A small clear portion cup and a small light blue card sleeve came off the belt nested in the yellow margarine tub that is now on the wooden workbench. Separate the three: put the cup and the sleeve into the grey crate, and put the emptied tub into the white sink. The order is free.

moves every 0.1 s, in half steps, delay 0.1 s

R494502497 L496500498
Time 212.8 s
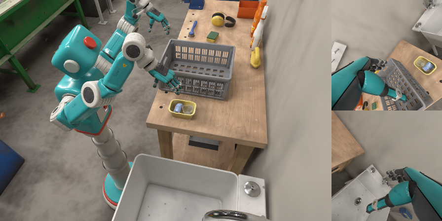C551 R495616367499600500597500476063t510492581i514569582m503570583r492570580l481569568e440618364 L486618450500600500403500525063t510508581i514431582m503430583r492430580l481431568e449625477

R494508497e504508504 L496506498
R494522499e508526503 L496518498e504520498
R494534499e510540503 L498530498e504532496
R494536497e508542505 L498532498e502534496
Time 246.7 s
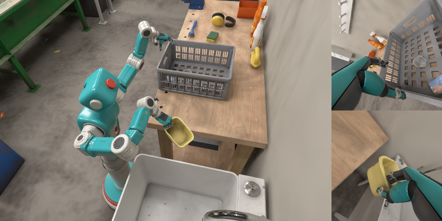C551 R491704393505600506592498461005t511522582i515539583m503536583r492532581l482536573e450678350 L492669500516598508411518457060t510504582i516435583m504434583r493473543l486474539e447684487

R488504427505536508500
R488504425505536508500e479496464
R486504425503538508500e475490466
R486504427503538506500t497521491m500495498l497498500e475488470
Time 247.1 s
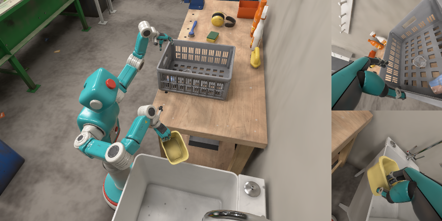C551 R489705377500600509578506437005t511522582i515539583m503536583r492532581l482536573e446678342 L492669500516598508411518457060t510504582i516435583m504434583r493473543l486474539e447684487

R488504427503538506500e474490472
R488504425503538508500e476496474
R486504425505538508500e476496476
R488504427505538506500e478498478
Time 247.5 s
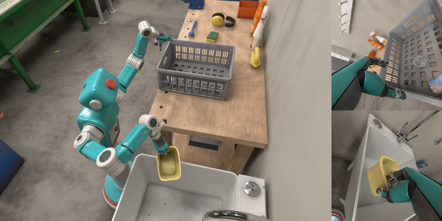C551 R487706361497599512556512418006t511521582i515538583m502535583r492532581l482535573e440676335 L492669500516598508411518457060t510504582i516435583m504434583r493473543l486474539e447684487

R488506429503536506500e483502483
R488512435503536508500
R489518441503538508500
R491532445503534506500
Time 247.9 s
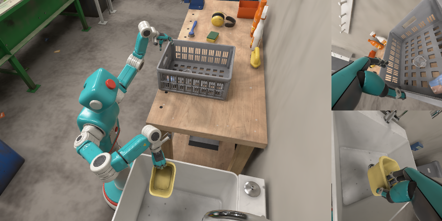C551 R485709346496598517531517406006t511521582i515538583m502535583r492532581l482535573e436677330 L492669500516598508411518457060t510504582i516435583m504434583r493473543l486474539e447684487

R490552449504526504500
R491572459502516502500
R494594475
R495606490
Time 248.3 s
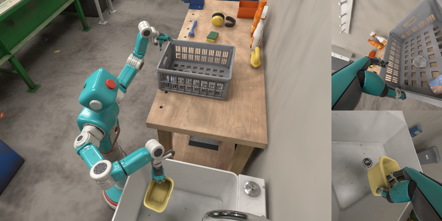C551 R484722337496598519514520403006t511521582i515538583m502535583r492532581l482535573e434683326 L492669500516598508411518457060t510504582i516435583m504434583r493473543l486474539e447684487

R496608496
R496608500
R496610500
R496610500
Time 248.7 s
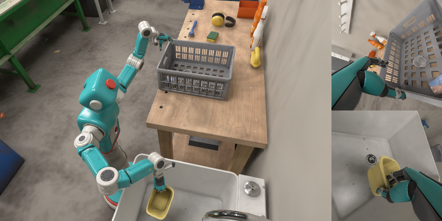C551 R484745336496598519514520403006t511521582i515538583m502535583r492532581l482534573e435694324 L492669500516598508411518457060t510504582i516435583m504434583r493473543l486474539e447684487

R498608500e521548518
R498604500
R496598500
R496584500
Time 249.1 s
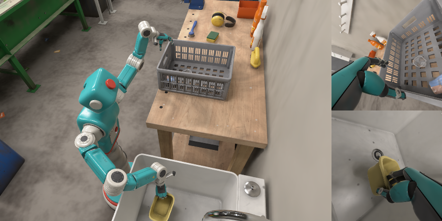C551 R484769336496598519514520403006t511521582i515538583m502535583r492532581l482534573e439704327 L492669500516598508411518457060t510504582i516435583m504434583r493473543l486474539e447684487

R496566500
R496542500
R498518500
hold
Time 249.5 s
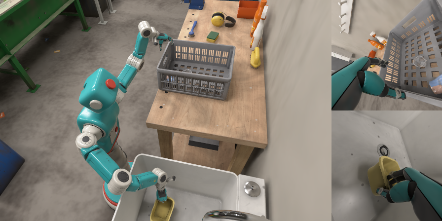C551 R483781337496598519514520403006t511521582i515538583m502535583r492532581l482534573e440713331 L492669500516598508411518457060t510504582i516435583m504434583r493473543l486474539e447684487

Rt497522490i498488495m501496498l496499499
hold
hold
hold
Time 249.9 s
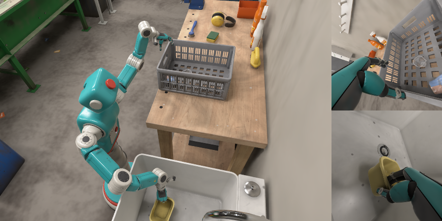C551 R483782337496598519514520403005t510522582i513539583m502535583r492532580l482534572e441714331 L492669500516598508411518457060t510504582i516435583m504434583r493473543l486474539e447684487

R498498500
hold
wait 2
Re515486509
Re523474514
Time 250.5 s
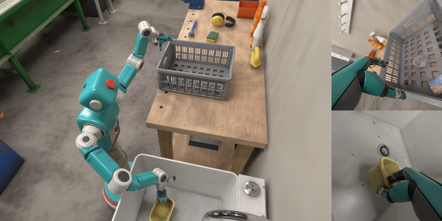C551 R483782337496598519514520403005t510522582i512539583m502536583r492532581l481534572e441714331 L492669500516598508411518457060t510504582i516435583m504434583r493473543l486474539e447684487

R498498500500500500500e523472518
Re522476520
Re522476522
Re522478524
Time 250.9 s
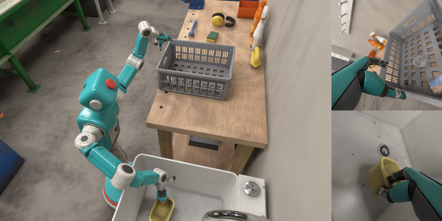C551 R484782337496598519514520403005t510522582i512539583m502536583r492532581l481534572e445708334 L492669500516598508411518457060t510504582i516435583m504434583r493473543l486474539e447684487

hold
hold
hold
R498530498t496521490
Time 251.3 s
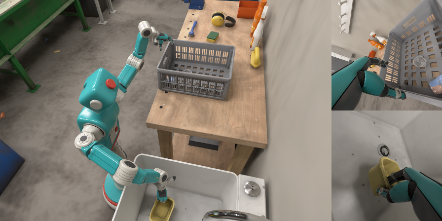C551 R484782337496598519514520403005t510522582i512539583m502536583r492532581l481534572e447704337 L492669500516598508411518457060t510504582i516435583m504434583r493473543l486474539e447684487

R500560496e498566518
R498558496e493568515
R496538496e491550511
R496518498
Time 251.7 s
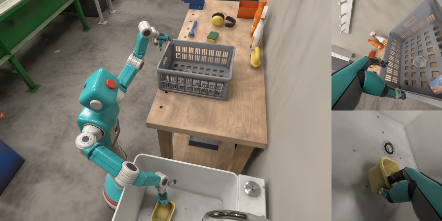C551 R484792336496598519514520403006t509522582i512539583m502536583r492532581l481534572e447714339 L492669500516598508411518457060t510504582i516435583m504434583r493473543l486474539e447684487

hold
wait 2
Rt498511496i501494498m500498499r500498499l499499500
R498496500t499500500i500499500m500499500r500500501l500501500
Rt500498500i500502500m500502500r500502500l500502500
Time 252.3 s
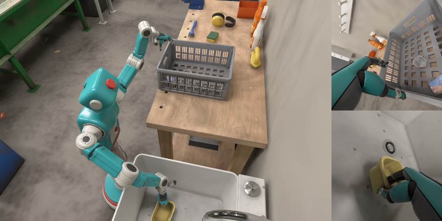C551 R484793336496598519514519403006t509521582i512539583m502536583r492532581l481534572e446717340 L492669500516598508411518457060t510504582i516435583m504434583r493473543l486474539e447684487

R496494500t500496500i499504500m500505500r500504500l499504500e494506496
R496492500t500491500i499511500m500513500r500514499l498510500e493506493
R496488500t500485499i500516500m500516500r500520500l499518500e495500494
R496466500t500490500i501512500m500514500r500516500e494486481
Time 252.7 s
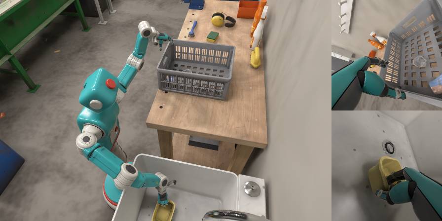C551 R484792336496598519514520403015t510517582i512543583m502541583r492537581l481538572e445717339 L492669500516598508411518457060t510504582i516435583m504434583r493473543l486474539e447684487

R496438500498500500500i502506500r500510500l501512500e487472467
R496414500496498500500r500505499l502505500
R494402501494496497500l501503500
R492396503492494497500t500501500
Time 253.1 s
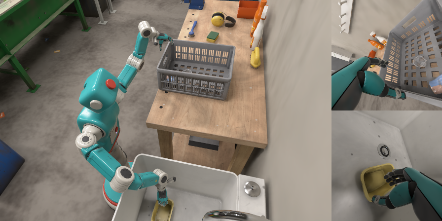C551 R484781336496598518515518403038t509507582i513554583m502554583r491553581l481555572e442711332 L492669500516598508411518457060t510504582i516435583m504434583r493473543l486474539e447684487

R492396503490494497500
R492396503488494497500e485440485
R490396503486492497500e489442491
R490396501486492497500e483444492
